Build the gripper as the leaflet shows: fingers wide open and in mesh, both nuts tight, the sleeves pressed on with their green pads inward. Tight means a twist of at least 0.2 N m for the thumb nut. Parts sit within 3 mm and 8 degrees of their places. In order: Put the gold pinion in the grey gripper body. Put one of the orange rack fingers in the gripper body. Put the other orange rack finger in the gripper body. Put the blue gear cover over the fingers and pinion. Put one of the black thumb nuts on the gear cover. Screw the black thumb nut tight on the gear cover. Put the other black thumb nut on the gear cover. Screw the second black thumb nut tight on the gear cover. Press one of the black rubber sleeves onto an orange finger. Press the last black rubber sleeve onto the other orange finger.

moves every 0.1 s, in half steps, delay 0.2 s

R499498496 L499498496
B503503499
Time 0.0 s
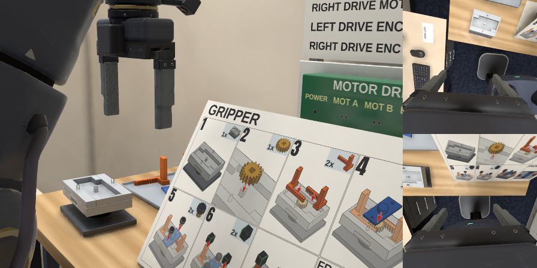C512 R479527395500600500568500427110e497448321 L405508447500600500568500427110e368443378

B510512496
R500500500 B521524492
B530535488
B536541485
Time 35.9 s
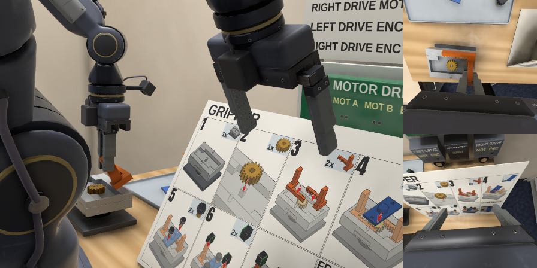C512 R526527373533591526562500421110e463446299 L456562453494600496556500417011e405446450

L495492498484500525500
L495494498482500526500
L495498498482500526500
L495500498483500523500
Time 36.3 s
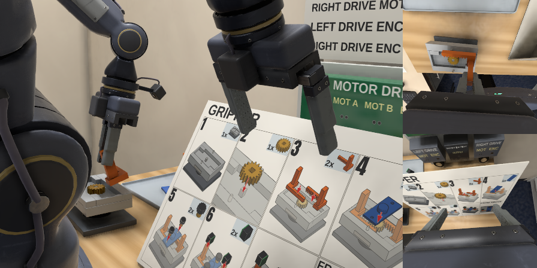C512 R526527373533591526562500421110e463446299 L455559453478596485556500417011e411448453

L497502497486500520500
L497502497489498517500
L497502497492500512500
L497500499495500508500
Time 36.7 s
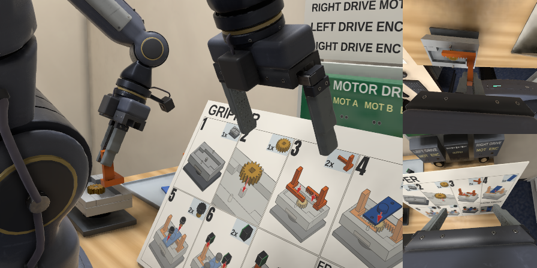C512 R526527373533591526562500421110e463446299 L455559452463589474556499417011e419453458

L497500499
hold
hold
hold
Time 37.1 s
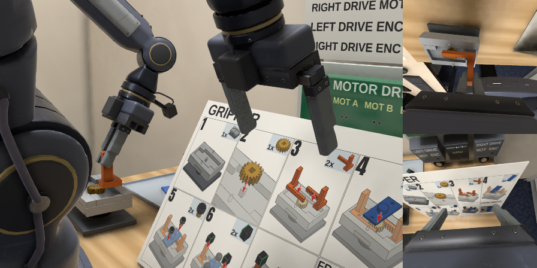C512 R526527373533591526562500421110e463446299 L454560452459586471556499417011e422455460

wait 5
L499502496
L498504494
L497508497
L497512499
L497512499
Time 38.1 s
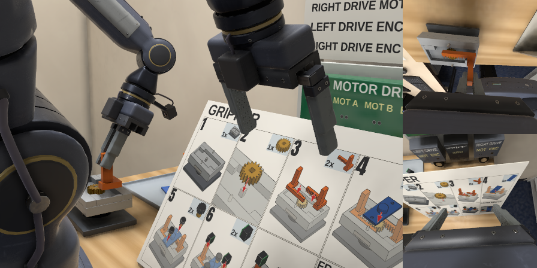C512 R526527373533591526562500421110e463446299 L454561452459586471556499417011e423455460

L497510499
hold
hold
hold
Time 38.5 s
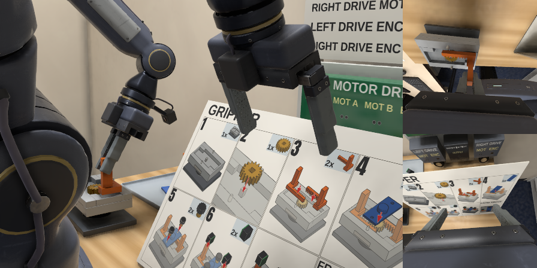C512 R526527373533591526562500421110e463446299 L454563452459586471556499417011e424456461

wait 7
L497500497
L497500497500502500500
L497500497
L497502497
L499502496
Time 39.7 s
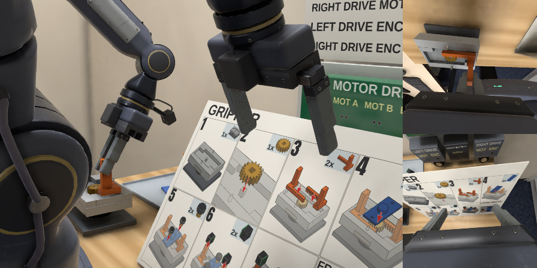C512 R526527373533591526562500421110e463446299 L454563452459586471556499417011e424456461

L499504498
hold
L497498499
hold
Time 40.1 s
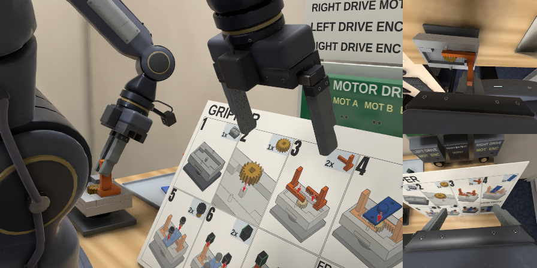C512 R526527373533591526562500421110e463446299 L454564451458586472556499417011e424457461

hold
L500500500
hold
hold
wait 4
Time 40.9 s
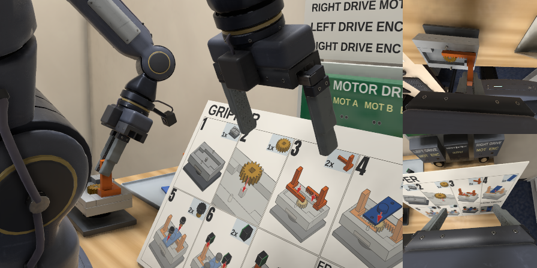C512 R526527373533591526562500421110e463446299 L454564451458586471556499417011e424457461

hold
hold
L496500501
hold
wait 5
